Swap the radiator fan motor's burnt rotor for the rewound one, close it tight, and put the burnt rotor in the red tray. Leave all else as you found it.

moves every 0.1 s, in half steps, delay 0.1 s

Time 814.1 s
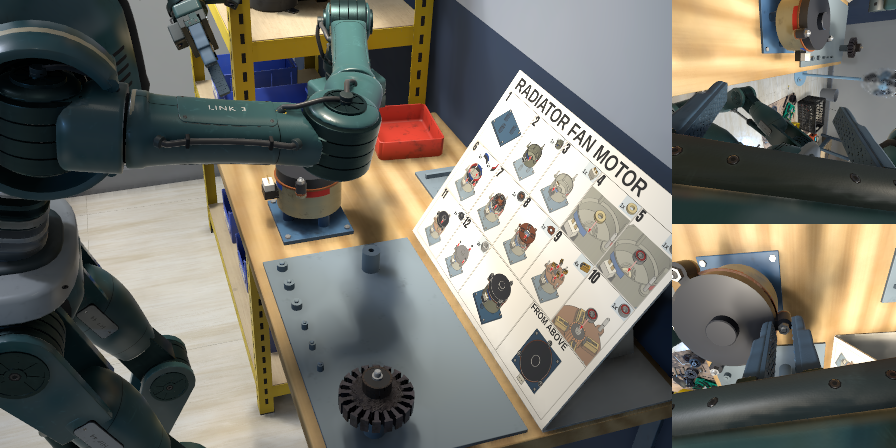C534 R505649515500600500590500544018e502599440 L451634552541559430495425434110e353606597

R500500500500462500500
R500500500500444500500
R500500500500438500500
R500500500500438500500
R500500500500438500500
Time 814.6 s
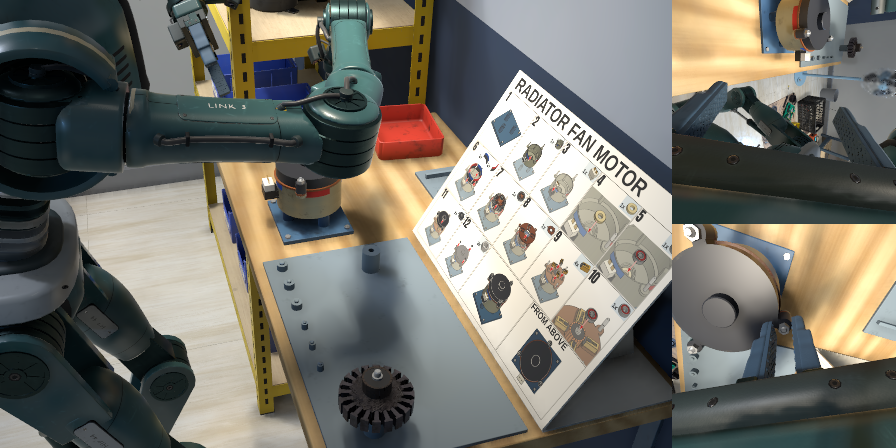C534 R505649515500600500564500577018e502598440 L451634552541559430495425434110e353606597

R500500500500438500500
R500500500500438500500
R500500500500438500500
R500500500500438500500
R500500500500438500500
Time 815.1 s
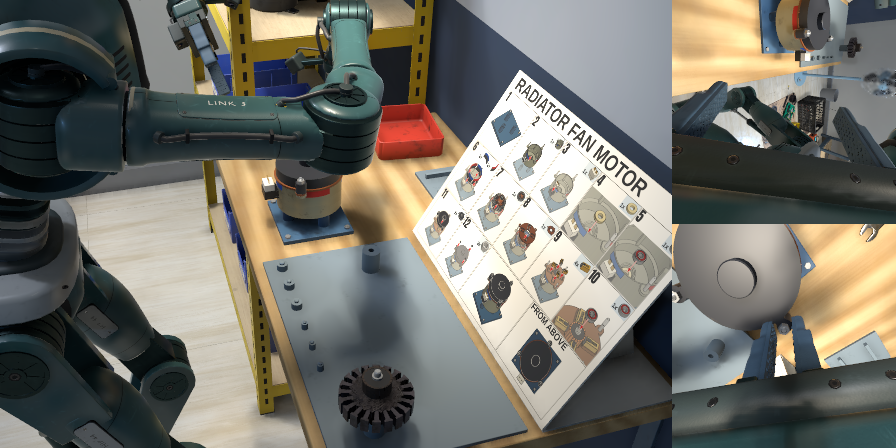C534 R505649515500600500512500599018e502597440 L451634552541559430495425434110e353606597

R500500500500438500500
R500500500500438500500
R500500500500438500500
R500500500500438500500
R500500500500438500500
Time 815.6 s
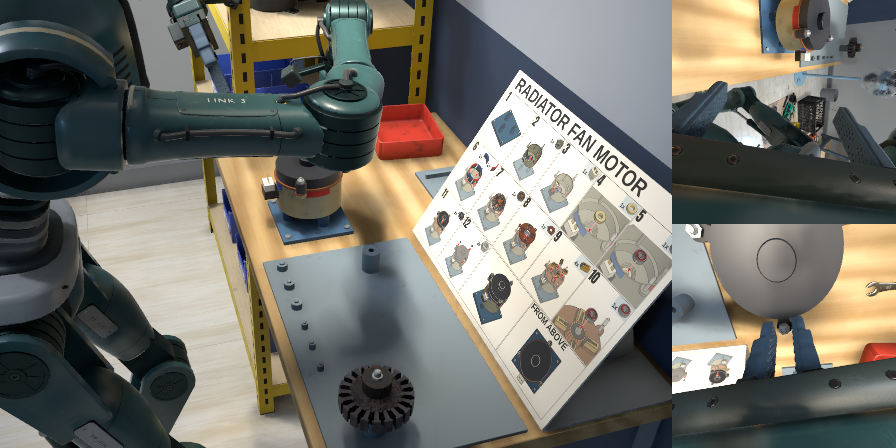C534 R505649515500600500455500590018e502596440 L451634552541559430495425434110e353606597

R500500500500436500500
R500500500500438500500
R500500500500438500500
R500500500500438500500
R500500500500438500500
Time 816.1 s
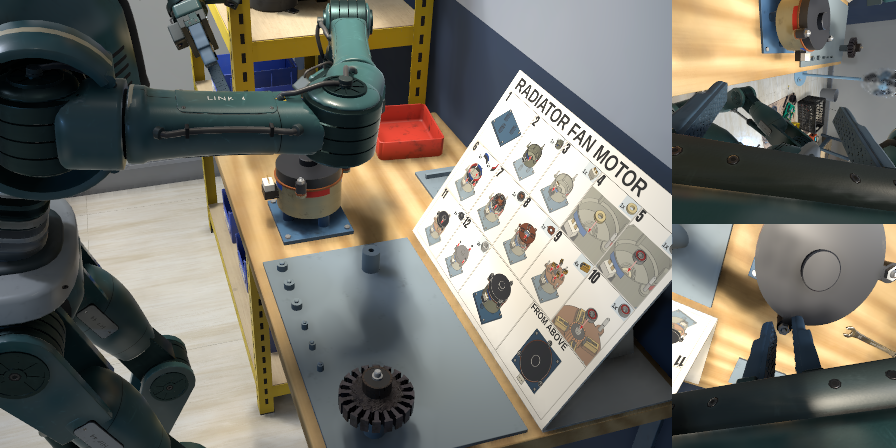C534 R505649515500600500413500550018e502595440 L451634552541559430495425434110e353606597

R500500500501438502500
R501500502501438502500
R501500502500438500500
R500500500500438500500
R499500498500438500500
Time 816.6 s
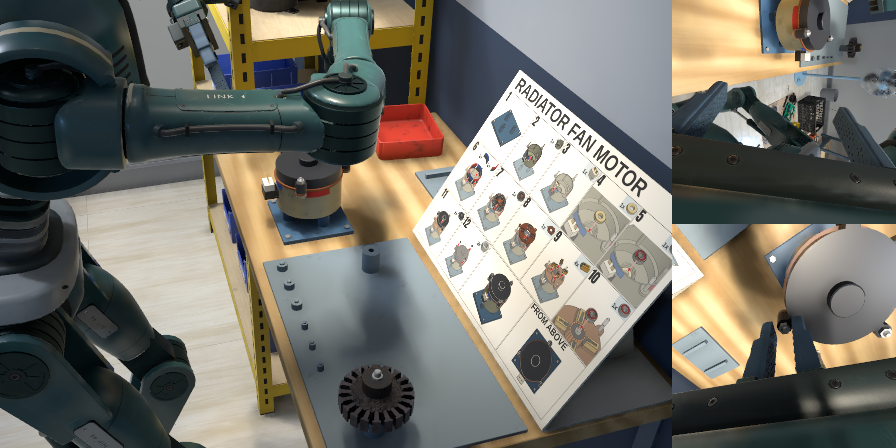C534 R505649515500600500400500494018e502594440 L451634552541559430495425434110e353606597

R499500498500438500500
R500500500500452500500
R500500500500476500500
hold
hold
